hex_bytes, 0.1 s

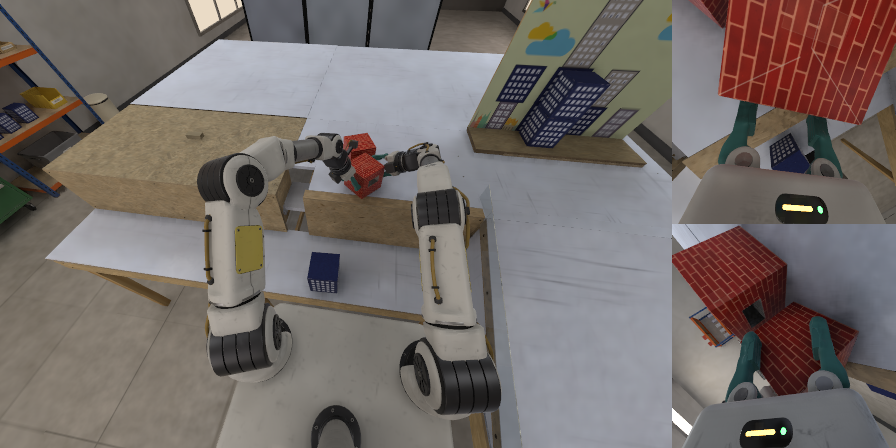R 153 544 652, -66 58 47, 38 80 -46, 55. L 50 547 577, 36 90 22, 63 -6 -77, 55. Camera 857, 0 81 59, 100 0 0

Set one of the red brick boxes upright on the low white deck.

7F57DE7E58008008003C78138057D38008008003C7
